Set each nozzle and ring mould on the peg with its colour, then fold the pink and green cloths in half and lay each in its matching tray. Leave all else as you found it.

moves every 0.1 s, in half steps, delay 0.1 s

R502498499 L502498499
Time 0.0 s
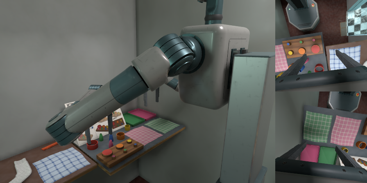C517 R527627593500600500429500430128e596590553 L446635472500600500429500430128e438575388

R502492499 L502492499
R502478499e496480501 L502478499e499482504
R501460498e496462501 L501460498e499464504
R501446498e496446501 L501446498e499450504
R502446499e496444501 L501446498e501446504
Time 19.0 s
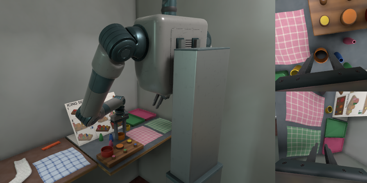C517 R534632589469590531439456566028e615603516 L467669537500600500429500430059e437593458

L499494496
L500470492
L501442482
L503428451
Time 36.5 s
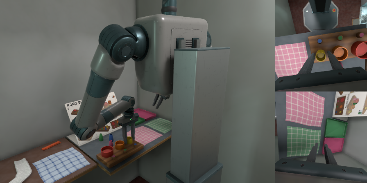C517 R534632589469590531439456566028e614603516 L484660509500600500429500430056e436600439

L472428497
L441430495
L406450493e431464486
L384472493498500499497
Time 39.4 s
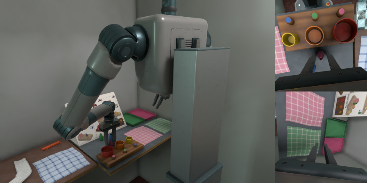C517 R534632589469590531439456566028e615603516 L454669508500600500429500430046e422594430

hold
L501500498502500501496
hold
L501498498500500500496
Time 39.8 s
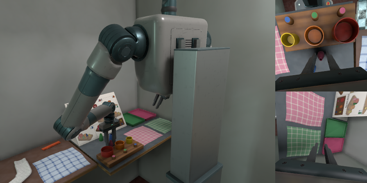C517 R534632589469590531439456566028e615603516 L454670508500600500429500430042e423594429

hold
L501498498500500500496
hold
L499498498500500500496
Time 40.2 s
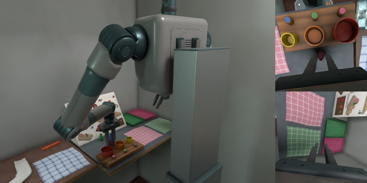C517 R534632589469590531439456566028e615603516 L454670508500600500429500430034e423595429

hold
L499498498500500500496
hold
L500494500500500500496
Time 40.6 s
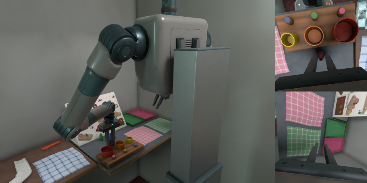C517 R534632589469590531439456566028e615603516 L454670508500600500429500430030e423594429

L501470498e488490507
L501438498e479482509
L501402498e472476513
L502384492500500500500e470474513
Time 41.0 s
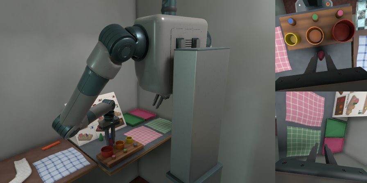C517 R534632589469590531439456566028e615603516 L454664508500600500429500430030e421593430

L509392465
L516414432
L526448397
L530474375
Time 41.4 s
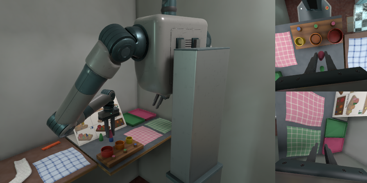C517 R534632589469590531439456566028e615603516 L456647500500600501429501429030e416590425

L533490364
L534498360
L535510362e496494393
L532522374
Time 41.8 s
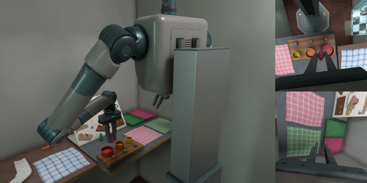C517 R534632588469590531439456566028e615603516 L460646481500600501429501429030e415590412

L525544409
L515560446
L506554477
L502536492
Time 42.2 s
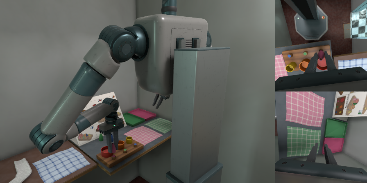C517 R534632588469590531439456566028e614603516 L464654467500600500429500429030e416590397

hold
hold
hold
hold
L501508496
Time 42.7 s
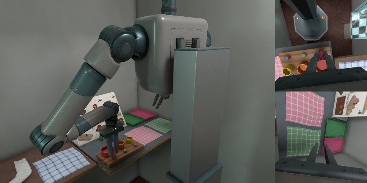C517 R534632589469590531439456566028e614603516 L464657467500600500429500429030e417590397

L501518496
L501526496
L502528499
L502524499
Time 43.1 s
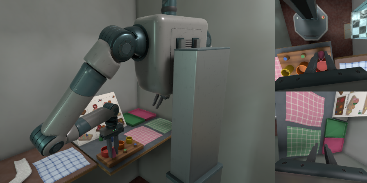C517 R534632588469590531439456566028e614603516 L464659467500600500429500429030e417591396

L501518496
hold
hold
hold
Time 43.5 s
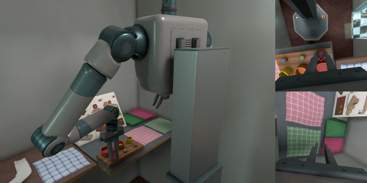C517 R534632589469590531439456566028e614603516 L464662467500600501429501430030e418591396

hold
L501500498500500500514
hold
hold
hold
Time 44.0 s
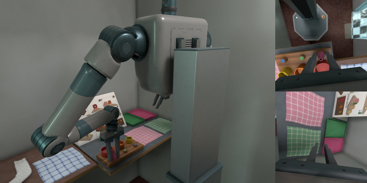C517 R534632588469590531439456566028e614603516 L464662467500600500429500430044e418591396

L501484498
L501456498
L497426505e480488521
L491404518e473486538
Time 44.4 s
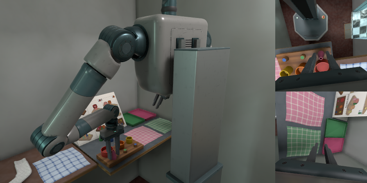C517 R534632588469590531439456566028e614603516 L464657467500600501429501429044e417591396

L478410542e472486557
L463440575e478490575
L450470602e482490588
L443488617
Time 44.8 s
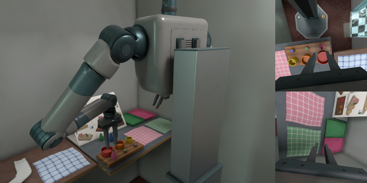C517 R534632588469590531439456566028e614603517 L459646477500600500429500430044e413589406

L442494623
L441496625
L439496625
L439496625
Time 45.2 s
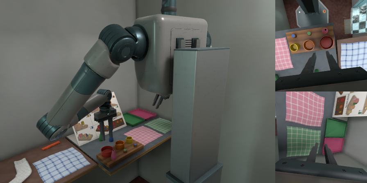C517 R534632589469590531439456566028e614603516 L449646497500600500429500430044e412587422

L439498625
L439498625
L440504623
L441514617e509474596
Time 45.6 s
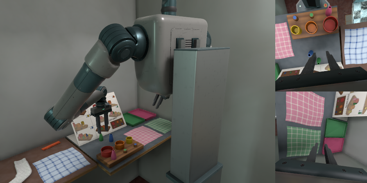C517 R534632589469590531439456566028e615603516 L440646518501600500429500430044e412584437

L454532593
L472552559
L487556525
L495544505
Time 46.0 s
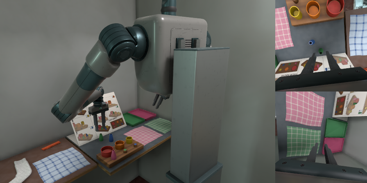C517 R534632589469590531439456566028e615603516 L434653530501600499429500429044e415583447

L499524498
hold
hold
hold
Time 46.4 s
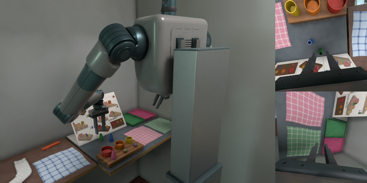C517 R534632588469590531439456566028e615603516 L434656530500600500429500430044e416584447

hold
hold
L501524498
L501550498
L501570498
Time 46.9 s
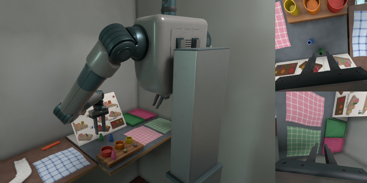C517 R534632589469590531439456566028e615603516 L434658530500600500429500430044e416584447

L501572498
L501554498
L501534498
hold
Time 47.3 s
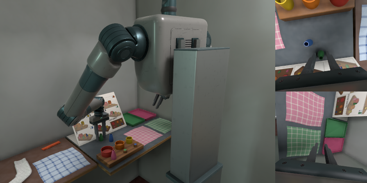C517 R534632589469590531439456566028e615603516 L434668530500600500429500429044e420587447

L501506498
hold
L501500498500500500496
hold
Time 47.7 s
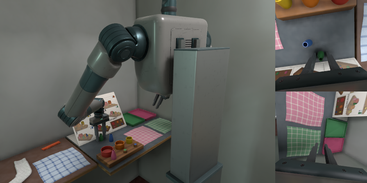C517 R534632589469590531439456566028e615603516 L434670530500600500429500430040e421587447

L499498498500500500496
hold
L499498498500500500496
hold
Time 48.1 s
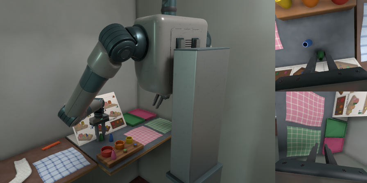C517 R534632589469590531439456566028e615603516 L434670530500600500429500430032e421587447

L501498498500500500496
hold
L501498498500500500496
hold
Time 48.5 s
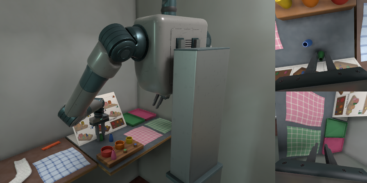C517 R534632589469590531439456566028e615603516 L433670530500600500429500430030e421587447

L501492498
L501466498
L501432496e475480500
L504396493e464472496
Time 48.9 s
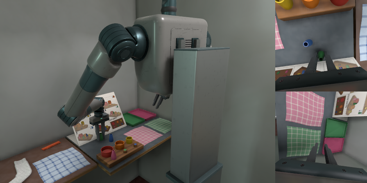C517 R534632589469590531439456566028e615603516 L434666530500600500429500430030e419586447

L513380481e463470492
L541404455e474490474
L570440424e490510454
L593474401e504528439
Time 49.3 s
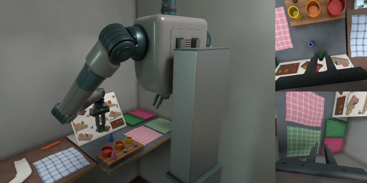C517 R534632589469590531439456566028e615603516 L437651527500600501429500430030e415583445

L601490388e514534433
L606498386e520536433
L606500386
L605500388
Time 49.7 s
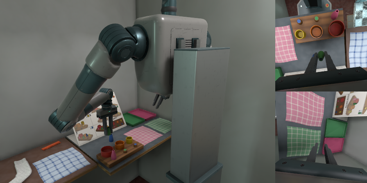C517 R534632588469590531439456566028e615603516 L455649507500600501429500430030e417590432

L607500388
L605500388
L602504391
L582524412e534528451
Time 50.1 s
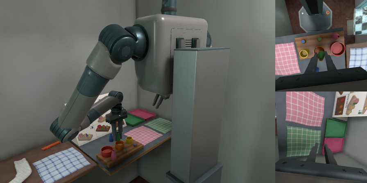C517 R534632589469590531439456566028e615603516 L472649490500600500429500430030e423596421

L556544438
L530546467
L515532483
L506516493
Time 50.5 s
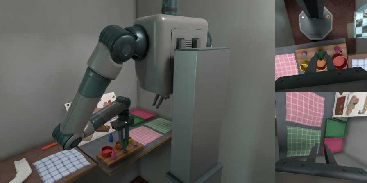C517 R534632589469590531439456566028e614603516 L479656482500600500429500430030e427599416

hold
hold
hold
L501508496
L501518496
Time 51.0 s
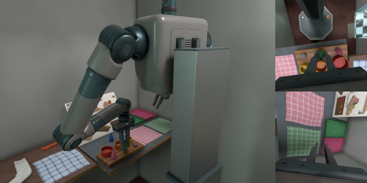C517 R534632589469590531439456566028e614603516 L479657482500600500429500430030e427599416

L501526496
L501528498
L501522498
L499518496
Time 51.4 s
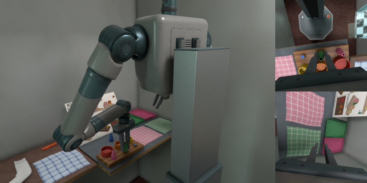C517 R534632589469590531439456566028e614603516 L479660482500600500429500430030e428599415

L499510496
hold
hold
hold
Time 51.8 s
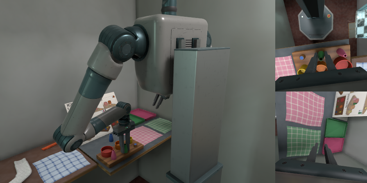C517 R534632589469590531439456566028e614603516 L479662482500600500429500430030e428600414

L499500496500500500515
hold
hold
hold
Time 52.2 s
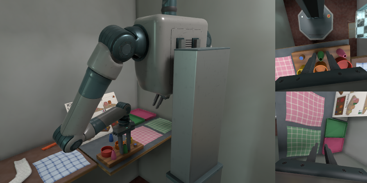C517 R534632588469590531439456566028e614603516 L479663482500600500429500430045e428600414

L501492498
L501468498
L499438502
L489414518e481486538
L476406541
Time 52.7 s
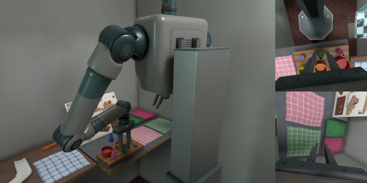C517 R534632589469590531439456566028e614603516 L479657482500600500429500430045e427599416

L456426571
L441456596
L431480610
L426492619
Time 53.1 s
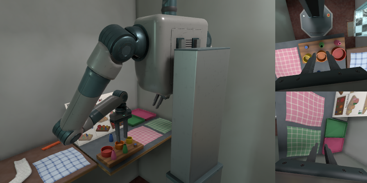C517 R534632589469590531439456566028e614603516 L472646494500600500429500430045e423595428

L424494620
L424498620e484464583
L427508617e489464580
L431524610e495470573
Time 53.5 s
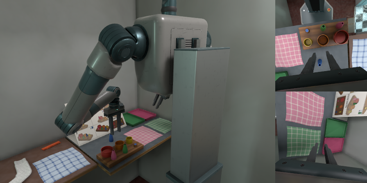C517 R534632589469590531439456566028e615603516 L460646513500600499429500430045e421590441

L449544582
L468558549
L484550521
L494532507
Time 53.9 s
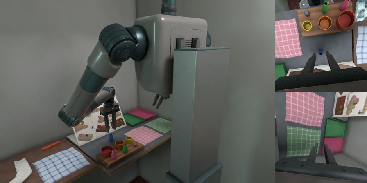C517 R534632589469590531439456566028e615603516 L452652526501600499429500430045e421588447

hold
L501506498
hold
hold
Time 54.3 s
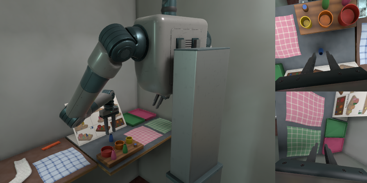C517 R534632589469590531439456566028e615603516 L452656527500600500429500430045e422589447

hold
hold
L501524498
L501550498
L501570498
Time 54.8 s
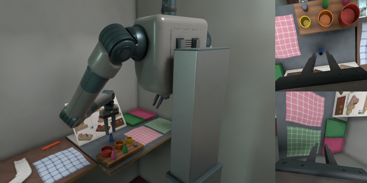C517 R534632589469590531439456566028e615603516 L452657527500600500429500430045e423589447

L499572498
L499554498
L499534498
hold
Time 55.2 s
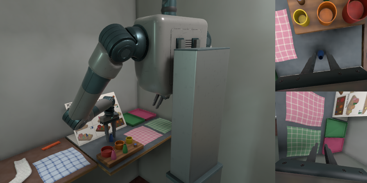C517 R534632589469590531439456566028e615603516 L451669527500600500429500430045e426592446

hold
L501500498
L501498498500500500496
hold
hold
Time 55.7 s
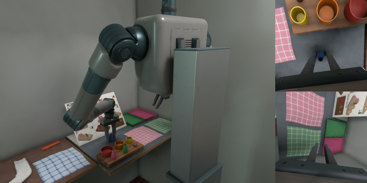C517 R534632589469590531439456566028e615603516 L452670527500600500429500430045e427592446

hold
hold
L501498498500500500496
hold
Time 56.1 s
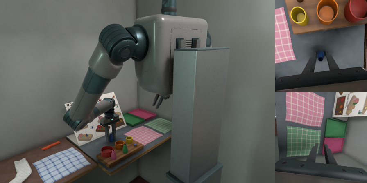C517 R534632589469590531439456566028e615603516 L452670527500600500429500430036e427592446

L501498498500500500496
hold
L499498498502500501496
hold
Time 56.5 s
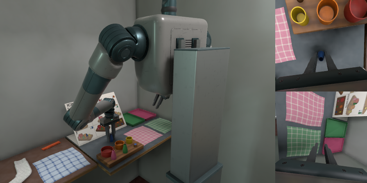C517 R534632589469590531439456566028e615603516 L452670527500600500429500430029e427592446

L499500496500500500496
L501500498500500500500
hold
L501494498
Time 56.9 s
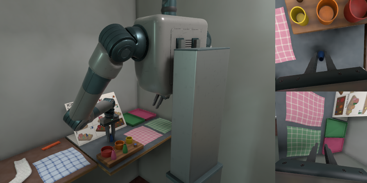C517 R534632589469590531439456566028e615603516 L451670527500600500429500430029e427592446

L501468498
L503438495e479484503
L519410484
L535400470500502500500
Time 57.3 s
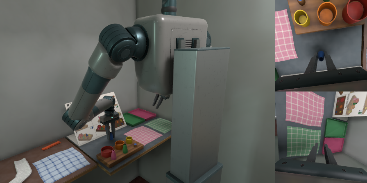C517 R534632589469590531439456566028e615603516 L452662527500600501429500430029e424591446

L543416464500516500500
L545442464498530499500
L549468464498542499500
L557484459498546499500
